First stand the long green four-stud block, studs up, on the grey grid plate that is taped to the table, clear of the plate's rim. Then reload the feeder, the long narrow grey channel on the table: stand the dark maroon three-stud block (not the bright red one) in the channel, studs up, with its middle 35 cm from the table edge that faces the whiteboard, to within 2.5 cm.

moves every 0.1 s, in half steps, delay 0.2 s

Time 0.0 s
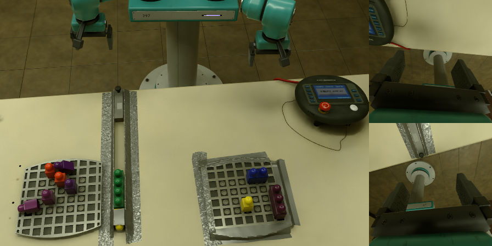C556 R430724476500600500400500498094 L569731467500600500400500498094

hold
R501502496
R503504490498500500500
R507508481496500499500
R508512471494500499495
R512518457492498501500
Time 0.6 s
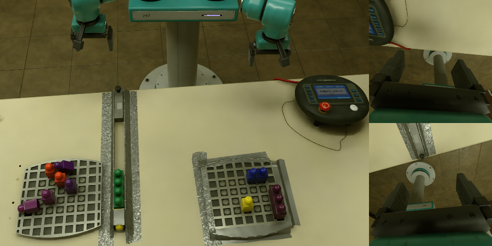C556 R431724474500600499400500498094 L569731467500600500400500498094

R516522446490498501496
R521528436488498500500
R520532432486498500496
R520536430484498500500
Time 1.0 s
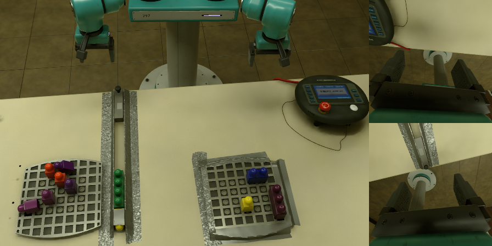C556 R434729464500600493400500497085 L569731467500600500400500498094

R520536428484500498497
R520536428484498498500
R518538430482498499497
R518540432482498499500
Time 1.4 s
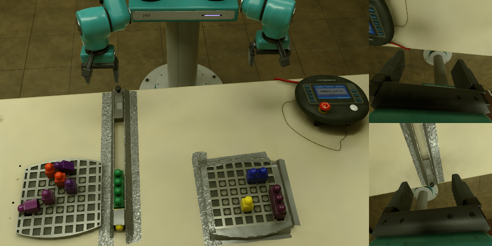C556 R438736449501598482400500495078 L569731467500600500400500498094

R518542432482498499496
R515542434482498499500
R515544434482498499497
R514544433482500497500
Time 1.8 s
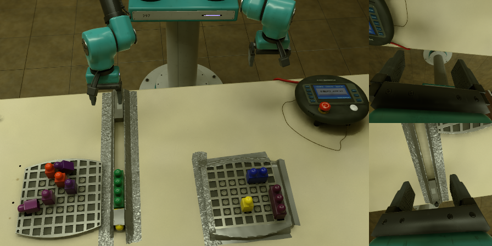C556 R442745434502595470400500494071 L569731467500600500400500498094

R513544435482498497496
R511544435482498499500
R511548435480498499497
R511548437480498497500
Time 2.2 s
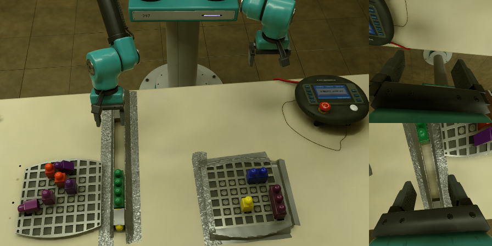C556 R445755419503591458400500492064 L569731467500600500400500498094

R509550437480498497500
R507550438480498499500
R506546444482500499496
R506538456484500498500
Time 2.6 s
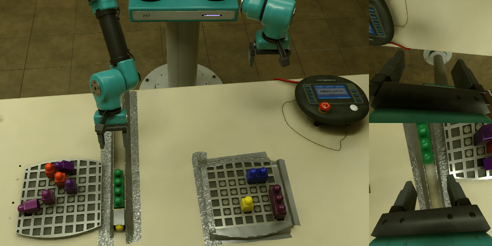C556 R448766405505584446400500491061 L569731467500600500400500498094

R503532464488498498500
R502524474490498499500
R503516482
hold
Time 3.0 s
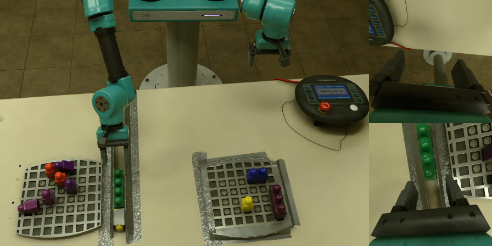C556 R449774397506578438400500490057 L569731467500600500400500498094

R503500496498500500500
hold
hold
hold
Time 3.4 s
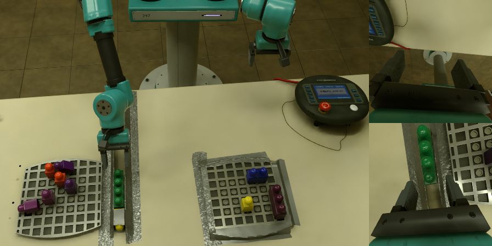C556 R449775395506577436400500491057 L569731467500600500400500498094

R500502498
R501504496
R501504494498500500500
R501504492
R499508492498500500500
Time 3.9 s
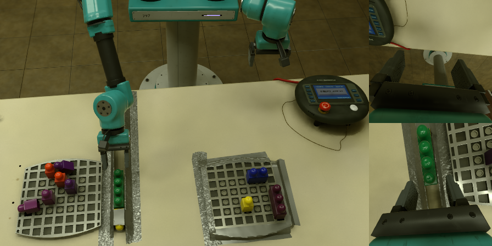C556 R449776395506577436400500491057 L569731467500600500400500498094

R501508490
R501508490498500500500
R503508492
R499508492498500500500
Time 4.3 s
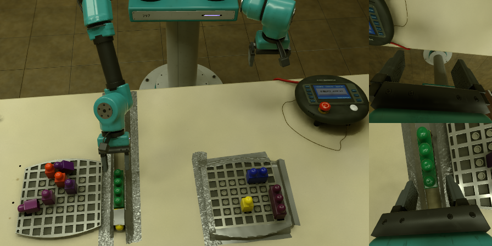C556 R449777393506576435400500491057 L569731467500600500400500498094

R501506490
R501508490498500500500
R503508492
R501508492498500500500
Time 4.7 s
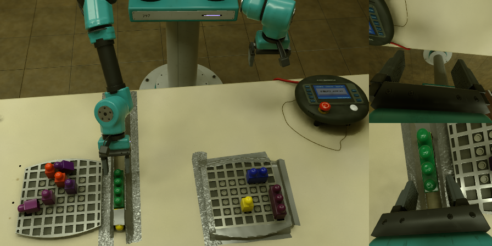C556 R450779391506575434400500490057 L569731467500600500400500498094

R501506490
R499508492498500500500
R503506492496500499500
R501508492
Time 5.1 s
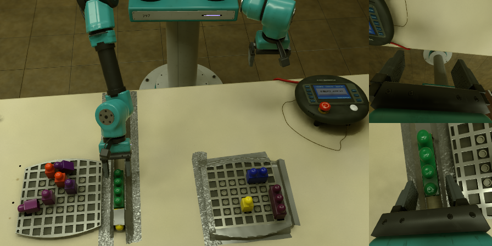C556 R450781389507574433400500490057 L569731467500600500400500498094

R503506492
R503504492
hold
hold
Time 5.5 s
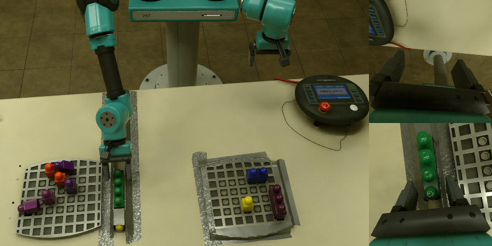C556 R451782387507573432400500490057 L569731467500600500400500498094

R500500500498500500460
R500500500498500500460
R498500500500500500460
R500498500500500500460
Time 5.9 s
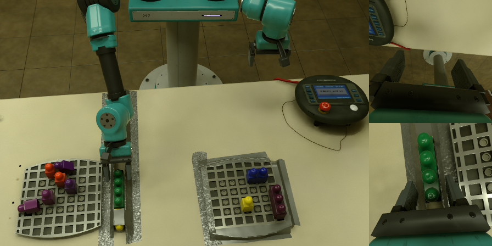C556 R451782387507572431400500490053 L569731467500600500400500498094

R500500500500500500465
hold
hold
hold
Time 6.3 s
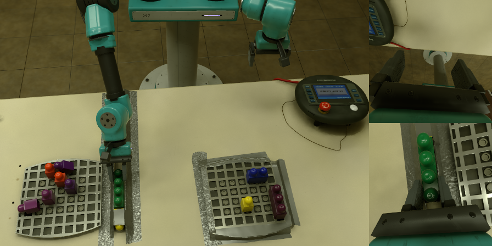C556 R450782387507572431400500490031 L569731467500600500400500498094

R500494500
R500488500
R500476500
R502468500
R506462503
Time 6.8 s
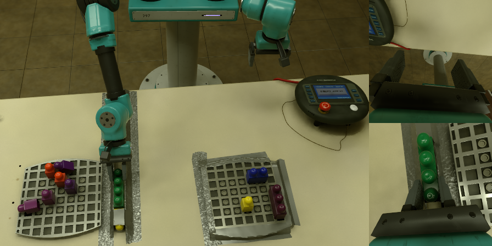C556 R450781387507572431400500490031 L569731467500600500400500498094

R514462502
R536460503
R560468504
R564480503
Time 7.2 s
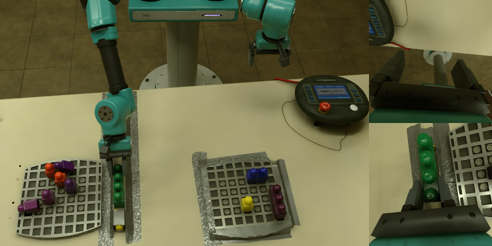C556 R452773387507572431400500490031 L569731467500600500400500498094

R563492501
R565498499
R567500499
R564502501
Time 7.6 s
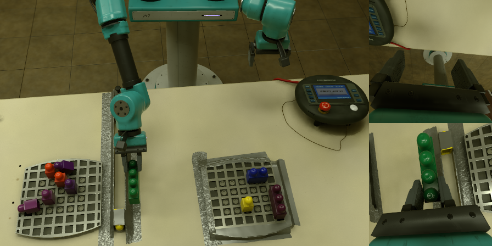C556 R465768388507572431400500490031 L569731467500600500400500498094

R564500501
R568498502
R568500504
R568500502
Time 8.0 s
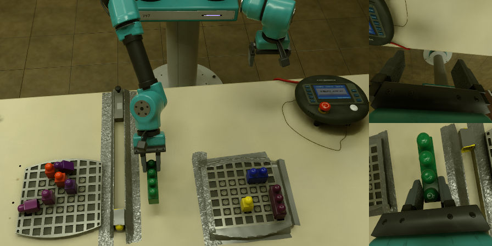C556 R480768388507572431400500490031 L569731467500600500400500498094

R568500502
R568500502
R567498499
R568502502
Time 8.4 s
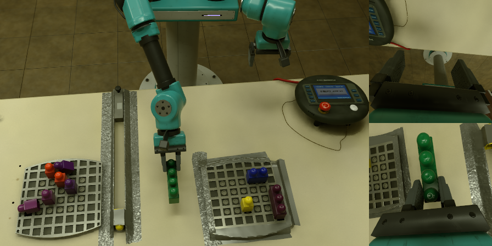C556 R495768389507573432400500490031 L569731467500600500400500498094

R568500502
R568502502
R566502501
R569504500
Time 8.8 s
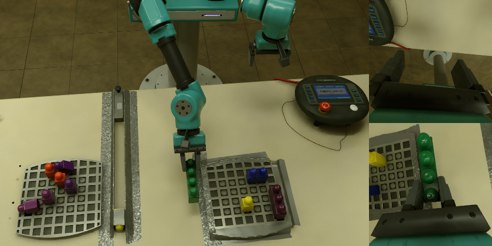C556 R510768389507573432400500490031 L569731467500600500400500498094

R567508497
R563516497
R553522497
R536524499
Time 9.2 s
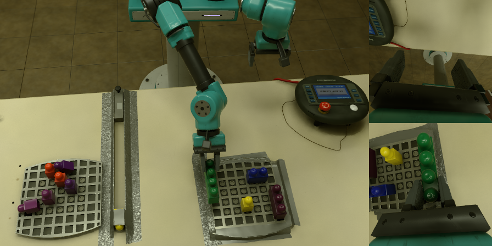C556 R525770389507573432400500490031 L569731467500600500400500498094

R520524499
R510518497
R507514497
R502508498
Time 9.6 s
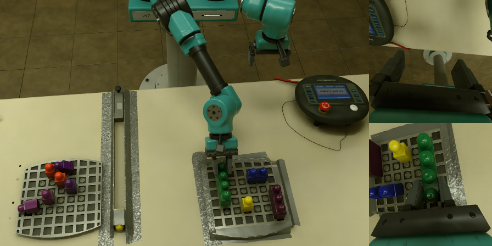C556 R533775389507573432400500490031 L569731467500600500400500498094

R500502500
hold
hold
hold
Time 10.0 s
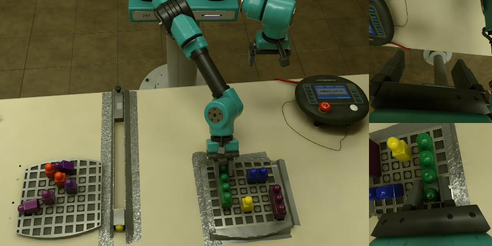C556 R534776388507572431400500490031 L569731467500600500400500498094

R500502500
R500504500
R500506500
R500506500
hold
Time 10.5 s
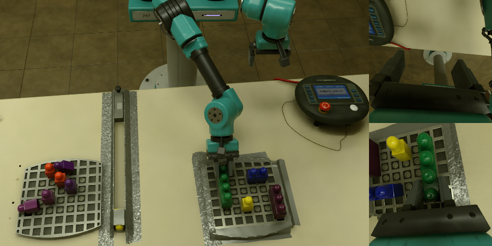C556 R534777389507572431400500490031 L569731467500600500400500498094

R500504500
R500506500
hold
R500504500
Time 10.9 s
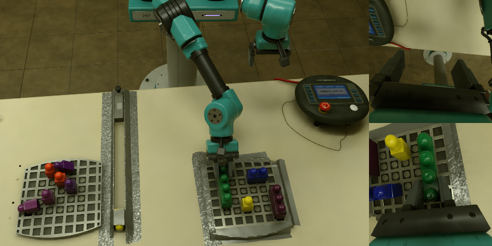C556 R534778389507572431400500490031 L569731467500600500400500498094

R500504500
R500506500
hold
R500500500
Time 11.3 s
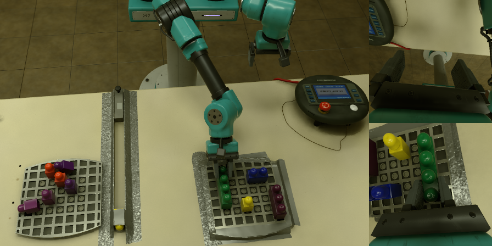C556 R534779389507572431400500490031 L569731467500600500400500498094

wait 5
R500500500500500500526
hold
hold
hold
hold
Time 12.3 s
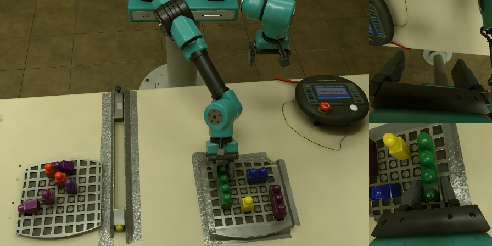C556 R534779389507572431400500490044 L569731467500600500400500498094

hold
hold
R500496502
R501490508502500500500
R500480516504500501500
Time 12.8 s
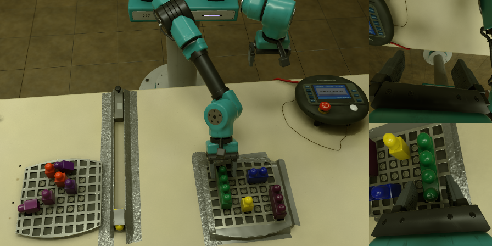C556 R534779389507572431400500490057 L569731467500600500400500498094

R499472524506500501500
R495466532508500501500
R494462540510498501500
R485464546512498502500
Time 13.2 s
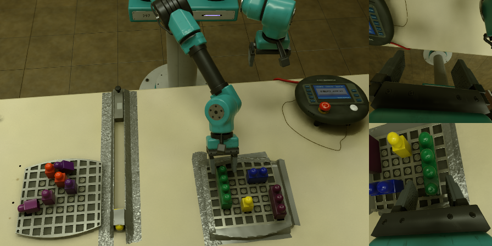C556 R533775392507574433400500490057 L569731467500600500400500498094

R476470553516496502500
R462476555518492501500
R447478557518490501500
R438484552516486502500
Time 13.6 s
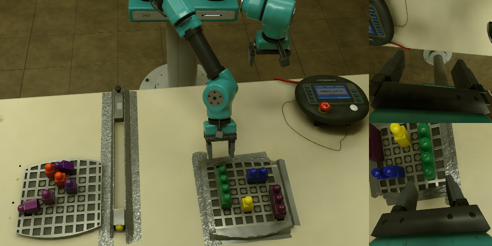C556 R531768402507580440401500489057 L569731467500600500400500498094

R439490546514484504500
R444498539510484501500
R453500534506482501500
R453502530506482503500
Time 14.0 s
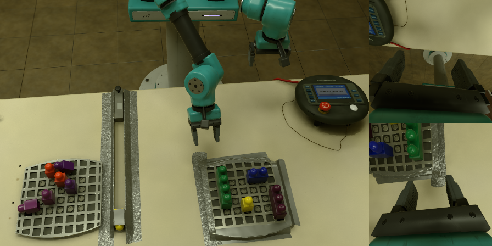C556 R518764413511586450402500479057 L569731467500600500400500498094

R455500530504480501500
R458500528504478501500
R458500526504476503500
R460500523502474502500
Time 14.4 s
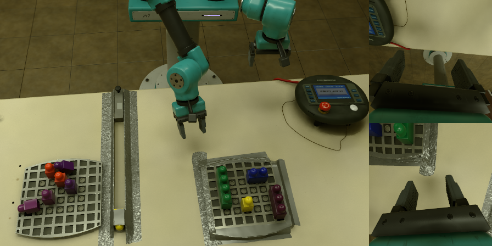C556 R508764420517588455406500465057 L569731467500600500400500498094

R459502520502474500500
R464502515504474501500
R468500512502474500500
R477498509502478502500
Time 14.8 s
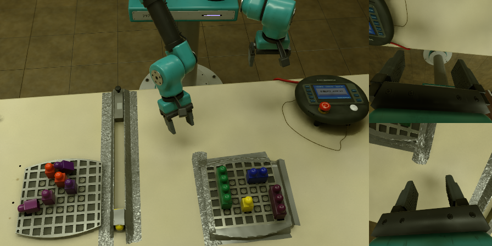C556 R499764425524588460415500448057 L569731467500600500400500498094

R481500505502482502500
R488500502500488500500
R492498501500492500500
hold
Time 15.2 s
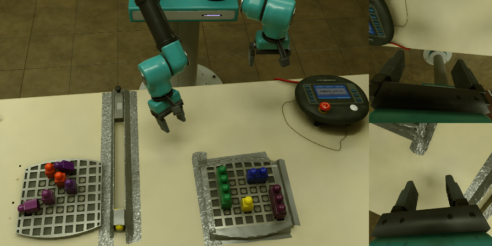C556 R494764427530589466425500434057 L569731467500600500400500498094

R500502500
hold
hold
L501500494498500500500
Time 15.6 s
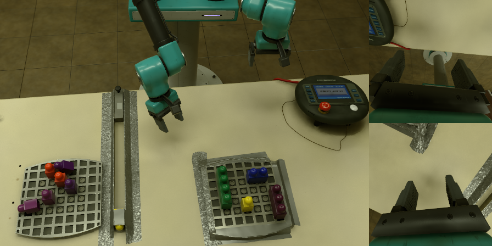C556 R492764427531589467427500432057 L569731467500600500400500498094

L500502486496500499497
L502504474494500499500
L503506462492500499496
L503508448488498500500
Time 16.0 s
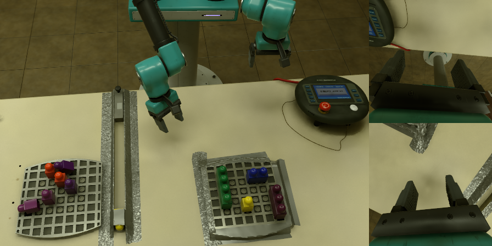C556 R492764427531589467427500432057 L569732465500600499400500498091

L503510438486498500495
L504514430484500500500
L503518424482500499496
L503520424480498499500
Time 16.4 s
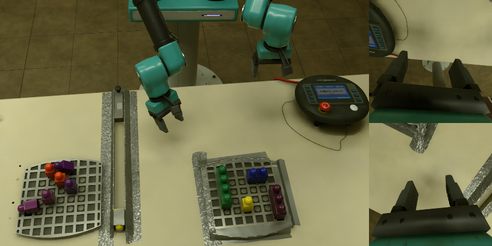C556 R493764427531589467427500432057 L569733454501600491400500497082

L503522424480498499496
L502524426480498499500
L502526426480498499496
L504526426480500499500
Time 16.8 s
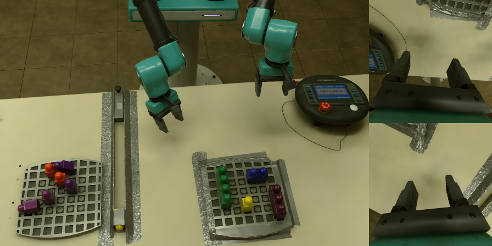C556 R493764427531589467427500432057 L570737438501597477400500496074

L504528428480500499496
L504530430480498499500
L502530432480498499497
L503530434480500499500
